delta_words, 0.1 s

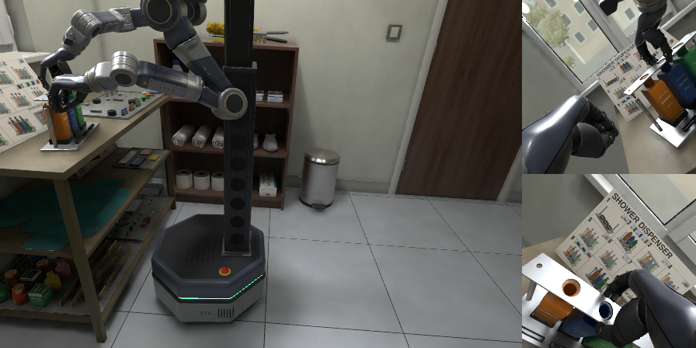R -679 260 1106, -4 100 1, -98 -4 -17, 39, tips 15 20 124, 24 74 125, 7 74 125, -10 43 55, -22 42 50. L -544 266 897, -50 87 6, 86 50 -11, 0, tips 14 -47 122, 22 -51 125, 3 -49 124, -12 -51 122, -28 -53 110. Base. Camera 1199, 2 45 89, 100 -5 0

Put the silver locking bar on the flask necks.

R right 1 down 3 near 1 close 15t501514497i499495499m499493498r500500500l500500500 L right 0t505475485i497518491m502507496l500499500 B500500500
